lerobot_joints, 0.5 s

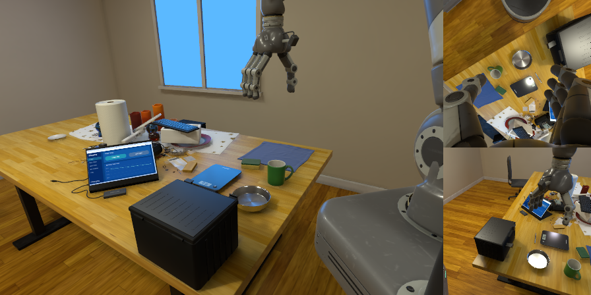R joints 13 21 28 87 -36 90 -114, 604 77 457, -1 0 -100, -23 97 0, 129, tips 0 -77 176, 30 75 178, 0 75 178, -30 75 178. Torso joints 811. Camera -174 382 585, 92 -16 -37, -19 -98 -4
{"j1.pos": 13.1, "j2.pos": 20.6, "j3.pos": 27.7, "j4.pos": 86.7, "j5.pos": -36.5, "j6.pos": 90.0, "j7.pos": -114.5, "grip.pos": 84, "thumb_x.pos": 0.0, "thumb_y.pos": -76.7, "thumb_z.pos": 176.1, "index_x.pos": 30.3, "index_y.pos": 75.1, "index_z.pos": 178.3, "middle_x.pos": 0.0, "middle_y.pos": 75.1, "middle_z.pos": 178.3, "ring_x.pos": -30.3, "ring_y.pos": 75.1, "ring_z.pos": 178.3, "t1.pos": 811.0}

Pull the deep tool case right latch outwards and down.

{"j1.pos": 5.5, "j2.pos": 27.8, "j3.pos": 30.1, "j4.pos": 88.8, "j5.pos": -37.4, "j6.pos": 79.3, "j7.pos": -108.8, "grip.pos": 74, "thumb_x.pos": 0.0, "thumb_y.pos": -68.3, "thumb_z.pos": 176.2, "index_x.pos": 30.3, "index_y.pos": 66.4, "index_z.pos": 178.2, "middle_x.pos": 0.0, "middle_y.pos": 66.4, "middle_z.pos": 178.2, "ring_x.pos": -30.3, "ring_y.pos": 66.4, "ring_z.pos": 178.2, "t1.pos": 811.0}
